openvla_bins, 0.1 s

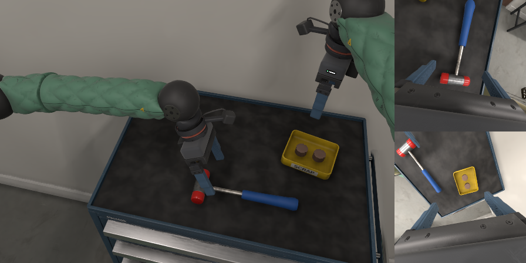R 276 -78 793, 0 65 76, 49 -66 56, 110. L 41 97 879, 38 77 51, -22 61 -76, 110. Camera 817, 0 -64 -77

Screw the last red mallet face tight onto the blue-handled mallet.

128 128 128 128 128 128 254 123 121 123 128 128 128 255
